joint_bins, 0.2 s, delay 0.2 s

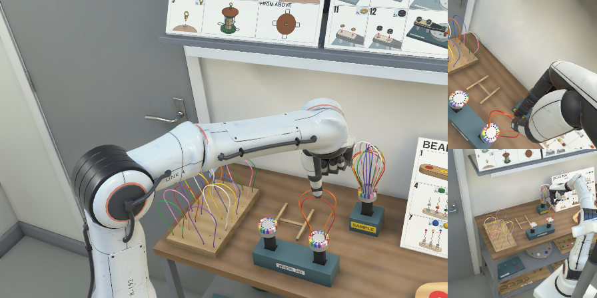R joints 48 2 106 18 59 -76, 499 -316 276, 0 3 -100, 100 -6 -1, 0, tips 21 53 177, 24 72 178, 9 62 100, -14 58 89, -30 57 80. Torso joints 556. Base. Camera -477 -362 1098, 79 21 -57, 15 -98 -14

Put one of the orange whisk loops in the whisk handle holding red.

128 128 128 128 128 127 0 128 128 128 128 128 128 128 128 128 128 128 128 128 128 128 128 128 128 128
